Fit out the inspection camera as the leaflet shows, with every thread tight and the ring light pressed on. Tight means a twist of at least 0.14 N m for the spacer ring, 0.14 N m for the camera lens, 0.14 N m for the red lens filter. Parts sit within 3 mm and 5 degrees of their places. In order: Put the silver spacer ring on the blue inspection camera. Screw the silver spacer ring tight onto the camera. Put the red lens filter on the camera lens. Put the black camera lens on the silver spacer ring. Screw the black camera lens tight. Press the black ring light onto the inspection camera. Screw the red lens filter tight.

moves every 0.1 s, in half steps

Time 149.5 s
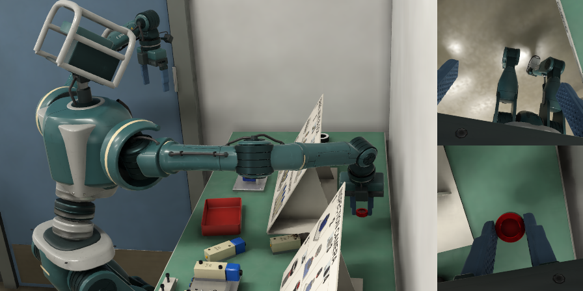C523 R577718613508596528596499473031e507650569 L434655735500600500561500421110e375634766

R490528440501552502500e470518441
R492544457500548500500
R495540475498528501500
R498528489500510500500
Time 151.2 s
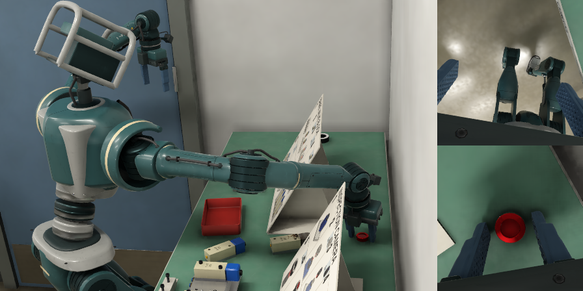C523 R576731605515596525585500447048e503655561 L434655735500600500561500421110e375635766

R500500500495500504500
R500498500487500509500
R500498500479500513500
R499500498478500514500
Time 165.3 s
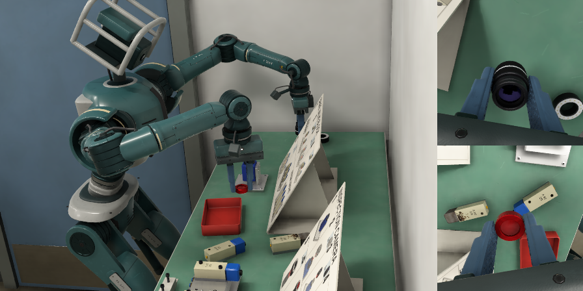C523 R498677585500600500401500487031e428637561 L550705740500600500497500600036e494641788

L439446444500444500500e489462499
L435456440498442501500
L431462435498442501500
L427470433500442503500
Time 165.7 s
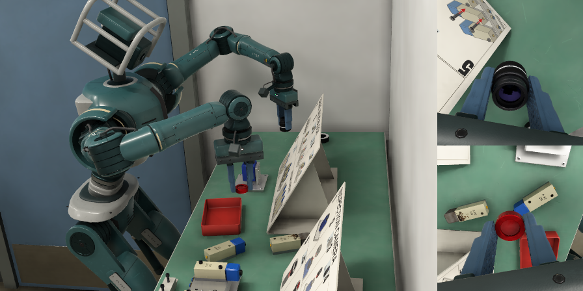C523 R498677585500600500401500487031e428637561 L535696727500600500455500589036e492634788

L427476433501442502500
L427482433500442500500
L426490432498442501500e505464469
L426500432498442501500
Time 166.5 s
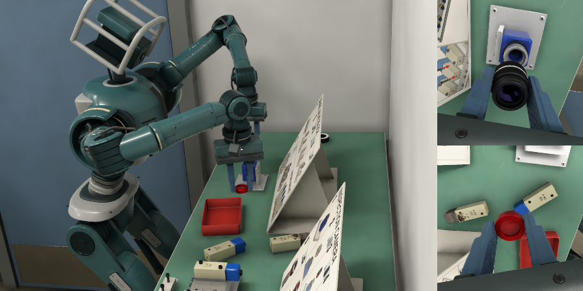C523 R498677585500600500401500487031e428636561 L506698700500600500403500526036e495621772

L483520483
L492510494498498501500
L499502498
hold
hold
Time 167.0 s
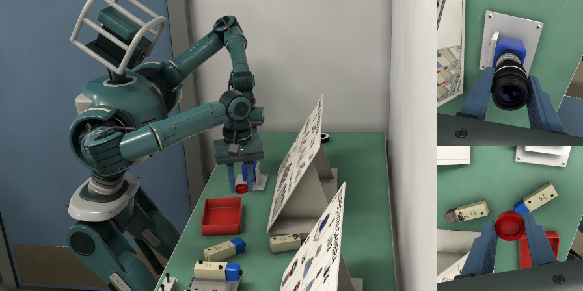C523 R498677585500600500401500487031e428636561 L505700698500600500403500524036e497621770

L503504500
L506508500
L503510500
L500512500
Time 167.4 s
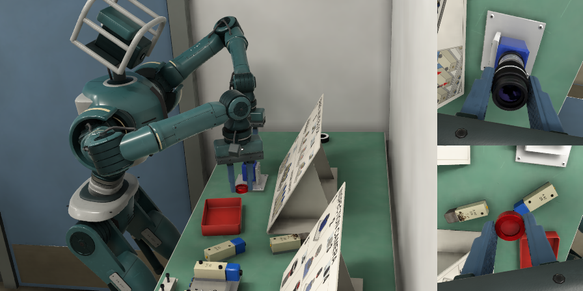C523 R498677585500600500401500487031e428636561 L505701698500600500403500524036e497622769

L500512500
L500510500500508500500
L501506502500546500500e503506500
L503502503500588500500
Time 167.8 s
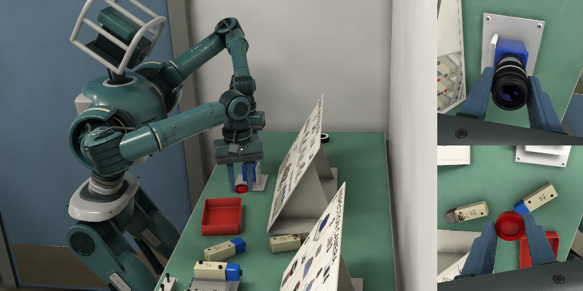C523 R498677585500600500401500487031e428636561 L505703698500600500407500538036e498623769

L503502503500606500500
L504502502500608500500
L504502502500610500500
L504502502500610500500e504516505
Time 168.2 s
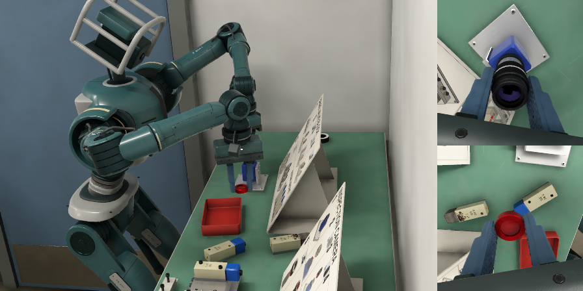C523 R498677585500600500401500487031e428636561 L505703698500600500464500593036e500628771

L504502502500610500500
L504502502500610500500
L504502502500608500500
L504502502500608500500e504512502
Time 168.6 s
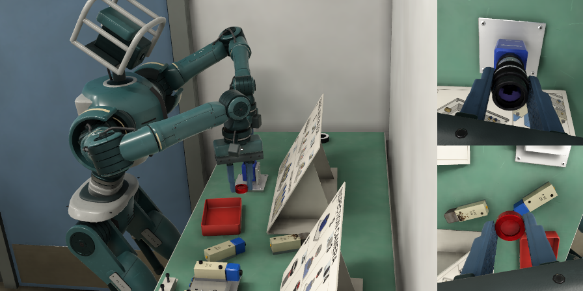C523 R498677585500600500401500487031e428637561 L505703699500600500545500589036e501632772

L504502502500610500500
L504502502500610500500
L503502500500610500500
L503502500500610500500e503512500
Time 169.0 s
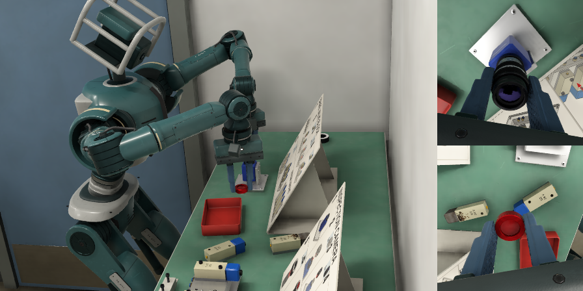C523 R498677585500600500401500487031e428636561 L505703699500600500596500527036e502635772

L503502500500610500500
L503502500500610500500
L503502500500610500500e503512503
L503500500500610500500
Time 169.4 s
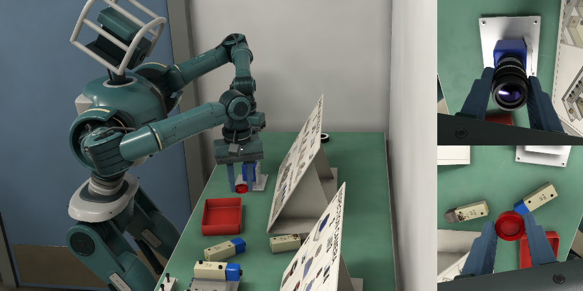C523 R498677585500600500401500487031e428637561 L506703699500600500584500446036e502638773

L503500500500608500500
L503500500500608500500e503510503
L503500500500610500500
L503500500500610500500
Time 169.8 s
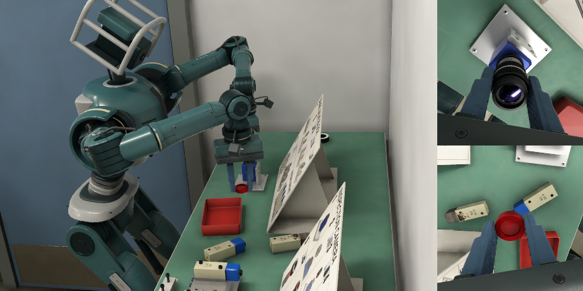C523 R498677585500600500401500487031e428637561 L506703698500600500518500402036e503640773

L503500500500608500500e501508502
L501500502500610500500
L501500502500610500500
L501500502500610500500e501506502
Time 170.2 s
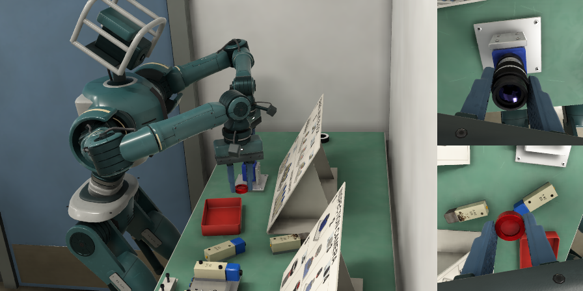C523 R498677585500600501401500487031e428637561 L505703698500600500439500421036e503643773

L501500502500608500500
L501500502500600500500
L501500502500562500500
L501500502500522500500
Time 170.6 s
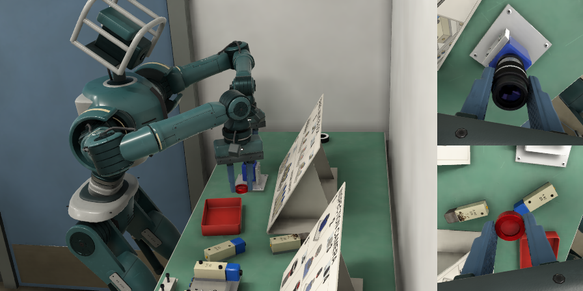C523 R498677585500600500401500487031e428637561 L505703698500600500403500477036e503645774

hold
hold
L501500502500484500514
L501500502500462500513
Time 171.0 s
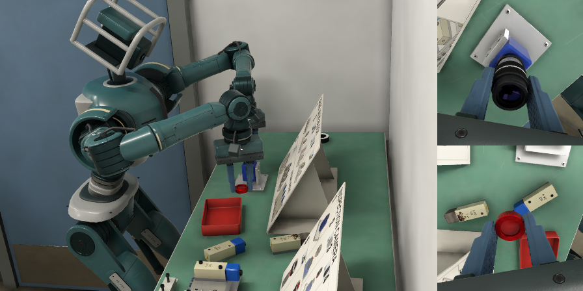C523 R498677585500600500401500487031e428637561 L505703698500600500403500474039e503645774

L501500502500428500500e497488500
L500498500500398500500
L500498500500384500500
L500500500500382500500e499486498
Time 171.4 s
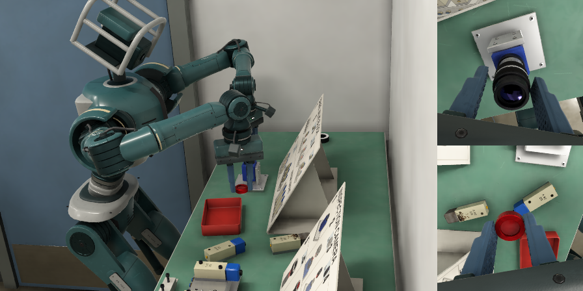C523 R498677585500600500401500487031e428637561 L506703698500600500443500418049e503643774

L500500500500384500500
L500500500500382500500
L500502500500384500500e496488498
L500500500500382500500
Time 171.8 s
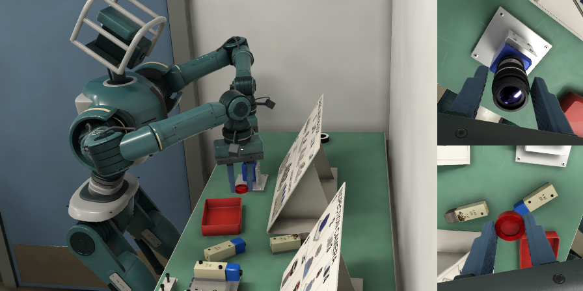C523 R498677585500600500401500487031e428637561 L506703699500600500527500404049e502640773

L499498498500382500500
L499498498500384500500e497484497
L502500499500382500500
L500500500500382500500
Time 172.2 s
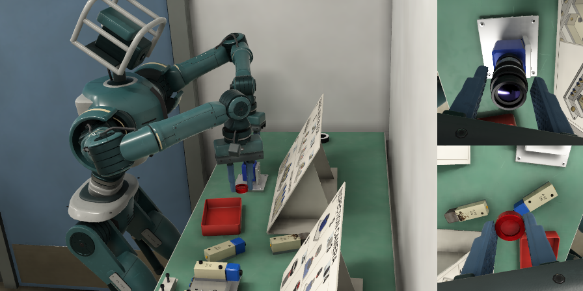C523 R498677585500600500401500487031e428637561 L506703699500600501593500462049e502637772

L500500500500382500500e496484498
L500500500500382500500
L500500500500384500500
L500500500500382500500e496482498
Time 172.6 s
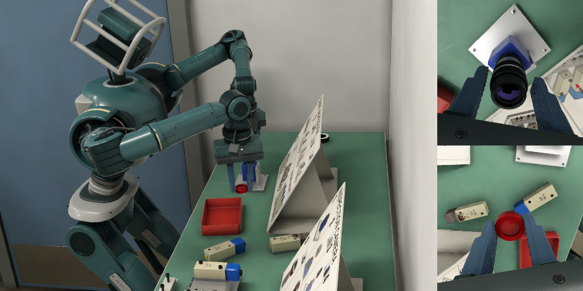C523 R498677585500600500401500487031e428637561 L506703699499600500587500549049e501634772

L500500500500382500500
L500500500502384499500
L500500500502384499500e493482495
L500500500500384500500
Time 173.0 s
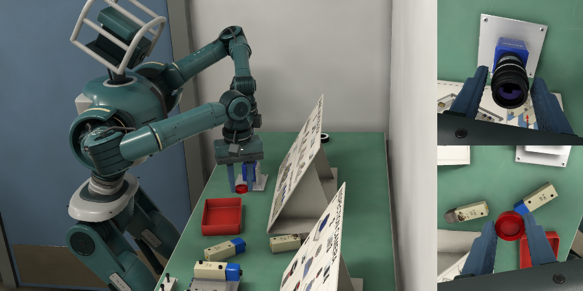C523 R498677585500600500401500487031e428637561 L506703699500600500516500599049e500630771

L500498500500382500500
L501498502500394500481e495478494
L500500500500448500500
L499500498500512500500
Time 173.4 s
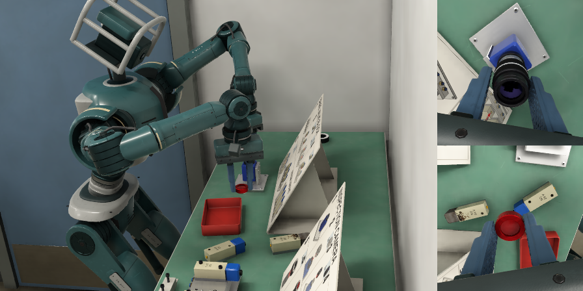C523 R498677585500600500401500487031e428636561 L506703699500600500449500586037e499626770

L500502500500566500500
L500502500500600500500
L500502500500614500500
L500502500500616500490e504516505
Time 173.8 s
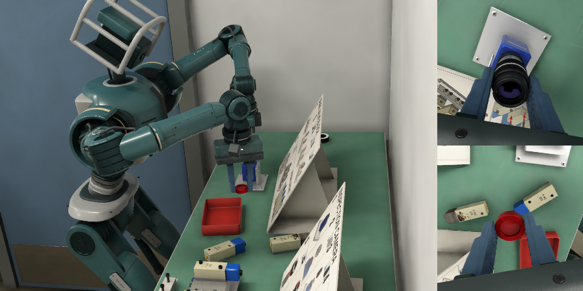C523 R498677585500600500401500487031e428636561 L506703698500600500513500599036e500630771

L500502500500616500500
L501502502500616500500
L500502503500616500500e504516505
L501502504500614500500
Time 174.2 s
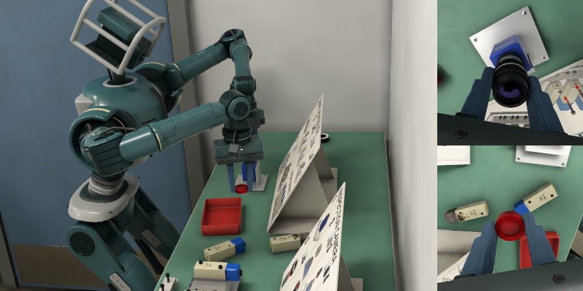C523 R498677585500600501401500487031e428636561 L506703698500600500585500552035e501633772

L503502503500614500500
L503502503500616500500e503512503
L504502505500616500500
L504502505500614500500
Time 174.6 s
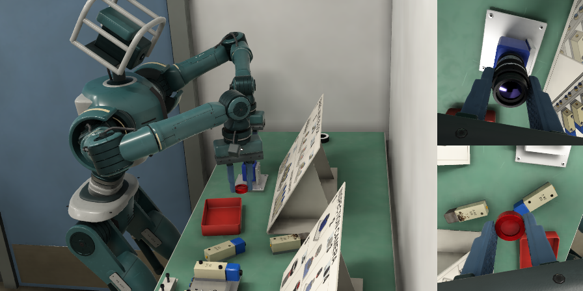C523 R498677585500600501401500487031e428637561 L505703698500600500594500467035e502637772

L504502505500614500500
L505502503500616500500e501510504
L505502503500616500500
L505502503500616500500
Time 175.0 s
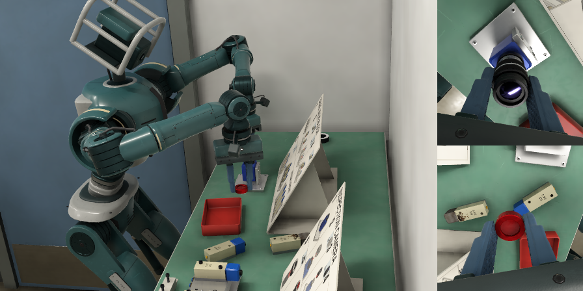C523 R498677585500600500401500487031e428637561 L505703698500600500535500406035e502640773

L507502502500614500500e503510503
L507502502500616500500
L506502500499616498500
L506502500499614498500e501510502
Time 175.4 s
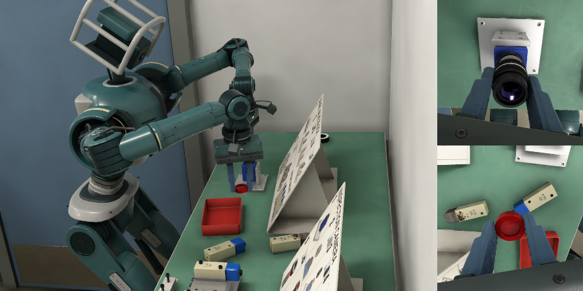C523 R498677585500600500401500487031e428636561 L505703698500600500450500414035e503642774

L507502499500616500500
L507502499500608500500
L506502498499564498500
L504502499499522498500
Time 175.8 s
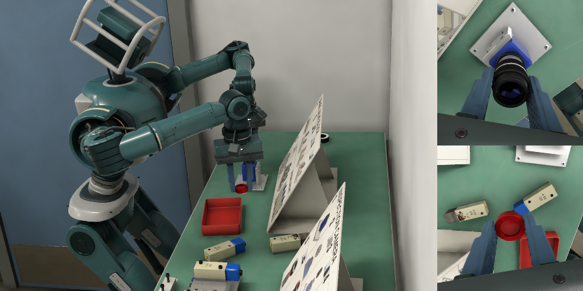C523 R498677585500600500401500487031e428636561 L505703699500600500405500468035e503644774

hold
hold
L505502496500484500514
L505502496500462500500e499490498
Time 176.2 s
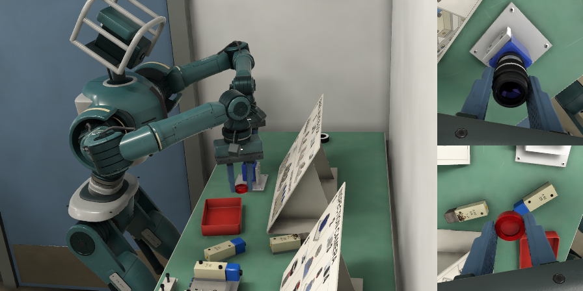C523 R498677585500600500401500487031e428636561 L505703698500600500406500466039e504644773

L502502499499428498500
L500500500499398498500
L500498500500384500500
L500500500500382500500e499484498
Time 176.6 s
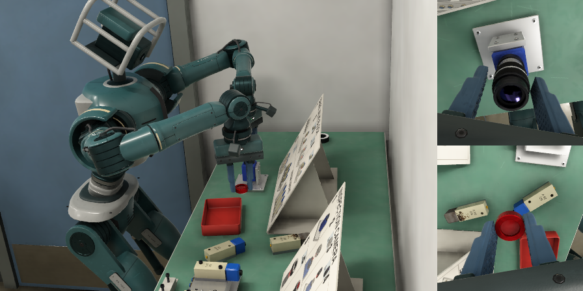C523 R498677585500600500401500487031e428637561 L506703698500600500450500413049e503643773

L500500500500384500500
L500500500500382500500
L500500500500382500500e496488498
L502500499500382500500
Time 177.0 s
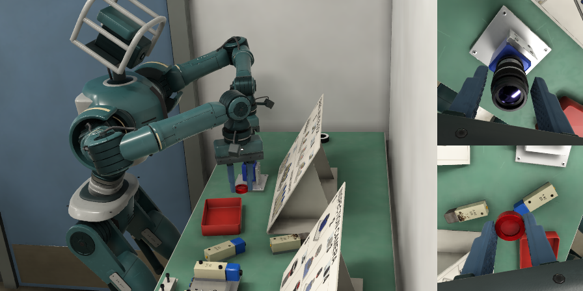C523 R498677585500600500401500487031e428636561 L506703698500600500537500407049e503640773

L502500499500384500500
L500500500500382500500e496484498
L500500500500382500500
L500500500500382500500
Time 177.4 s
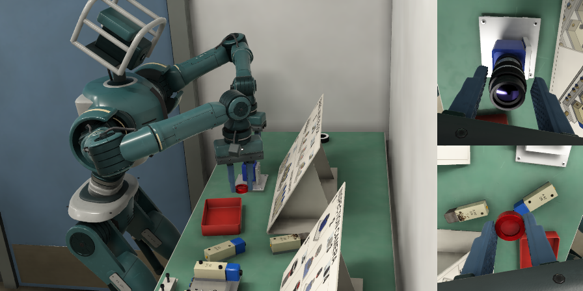C523 R498677585500600500401500487031e428637561 L506703699500600500596500471049e502637772

L500500500500384500500e496484498
L500500500500384500500
L500498500500382500500
L500500500500382500500
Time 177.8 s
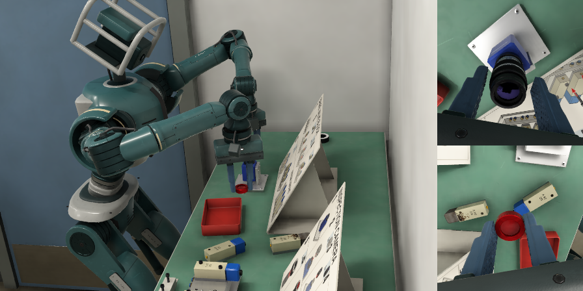C523 R498677585500600500401500487031e428637561 L506703699499600500582500557049e501634772

L500500500500382500500e495480494
L500500500502384499500
L499500498502384499500
L500500500500382500500
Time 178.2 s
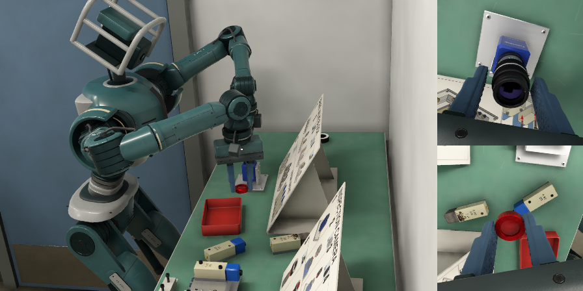C523 R498677585500600500401500487031e428637561 L506703698500600500507500600049e500630771

L500500500500382500500e493478495
L500500500500394500480
L500500500500448500500
L500500500500510500500
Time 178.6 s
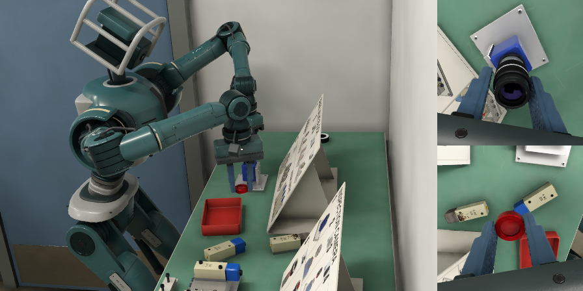C523 R498677585500600500401500487031e428637561 L505703699499600500442499582037e499627770

L502500499500566500500
L502500499500602500500e505514503
L502500499498614501500
L502500499500616500490
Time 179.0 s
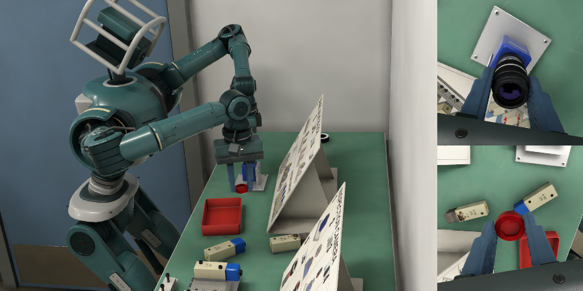C523 R498677585500600500401500487031e428636561 L505703699499600501505500600036e500630771

L502500499499616498500
L502500499498616501500e504514505
L502500499500614500500
L503500500500616500500
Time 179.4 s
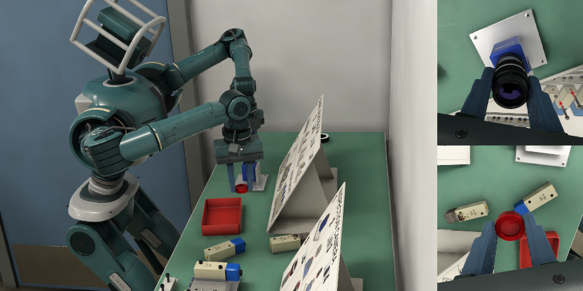C523 R498677585500600500401500487031e428636561 L505703698500600501580500560036e501633771

L503500500498616501500
L503500500500614500500e501512504
L504500502500614500500
L504500502498614501500e501510504
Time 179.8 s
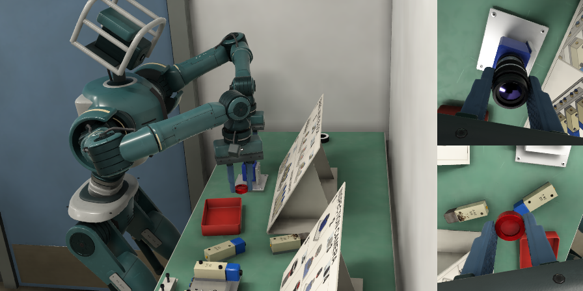C523 R498677585500600501401500487031e428637561 L505703698500600501597500476036e502637772

L506500500500616500500
L506500500500614500500
L506500500500616500500
L506500500500616500500e501508502
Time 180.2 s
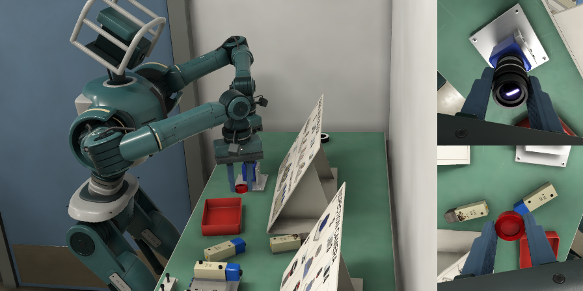C523 R498677585500600500401500487031e428637561 L505703698500600500543500410036e503640773

L506500500500616500500
L507500499500616500500
L507500499499614498500e503510500
L507500499499614498500
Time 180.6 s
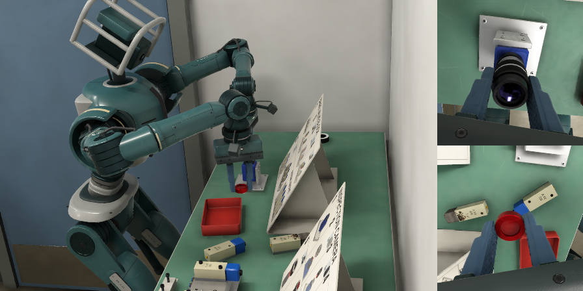C523 R498677585500600500401500487031e428636561 L505703698500600500458500409036e503642773

L506500498499616498500
L506500498499608498500e502508499
L506500498499566498500
L505500496499522498500
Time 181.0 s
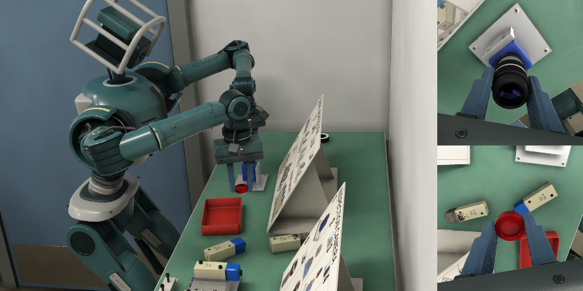C523 R498677585500600500401500487031e428636561 L505703698500600500408500460036e503644773

hold
hold
L505500496499484498515
L505500496499462498513
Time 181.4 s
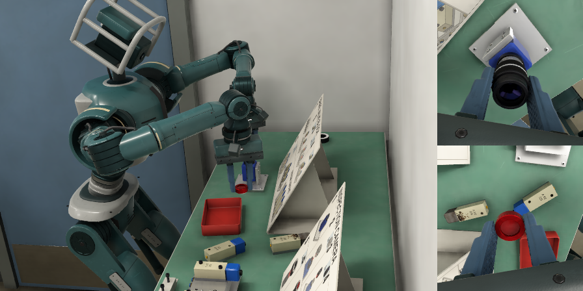C523 R498677585500600500401500487031e428636561 L506703698500600500409500458040e504644773

L502502499500428500500
L500502500500398500500e497488500
L500500500500386500500
L500498500500384500500
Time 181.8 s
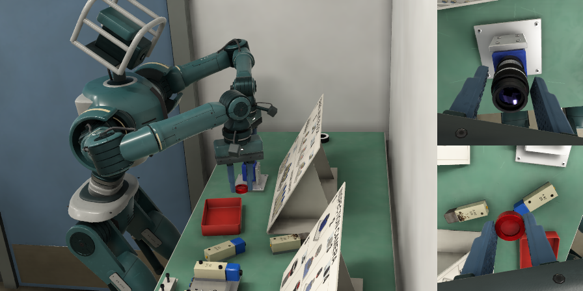C523 R498677585500600500401500487031e428637561 L506704698500600500458500409049e503642773

L500500500500382500500e497486500
L500500500500384500500
L499500498500382500500
L500500500500382500500e497486500
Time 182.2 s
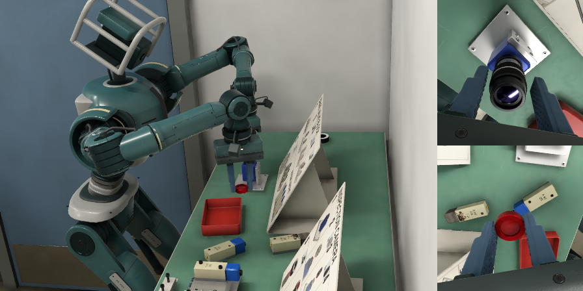C523 R498677585500600500401500487031e428637561 L506704698500600500545500411049e503640773

L500500500500384500500
L500500500499382498500
L500500500500380500500e496486498
L500500500500382500500
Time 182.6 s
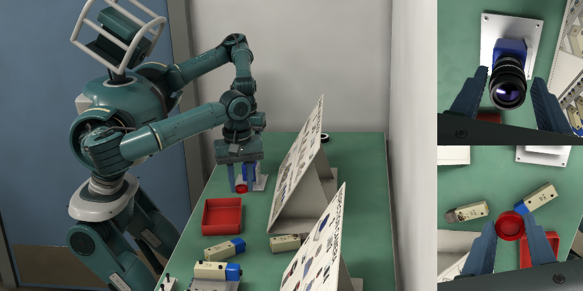C523 R498677585500600500401500487031e428636561 L506704698500600500598500480049e502637772

L500500500500384500500
L500500500500384500500e496484498
L500500500500382500500
L500498500500384500500
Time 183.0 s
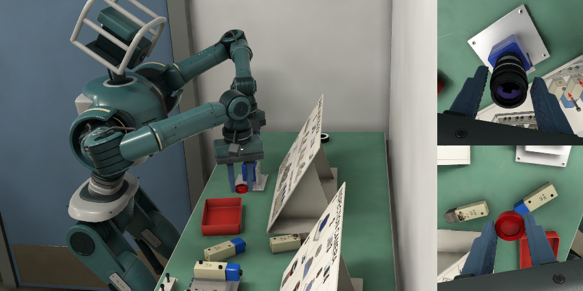C523 R498677585500600500401500487031e428636561 L506704698500600500577500563049e501634772

L500500500500382500500e495482494
L500500500500382500500
L500500500500382500500
L500500500500382500500e495480491
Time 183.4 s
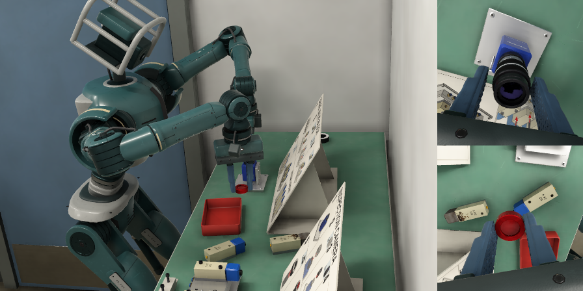C523 R498677585500600500401500487031e428637561 L506704698500600500498500600049e500630771

L500500500501384502500
L500498500500394500481
L500500500500448500500
L500500500500512500500
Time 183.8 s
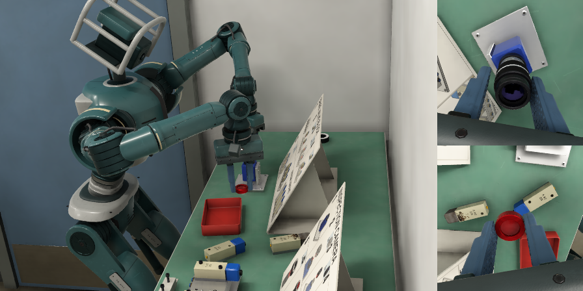C523 R498677585500600500401500487031e428636561 L506704698500600500435500576039e499627770

L502500499500566500500
L503500497500600500500e504512502
L503500497499614498500
L503500497499618498500
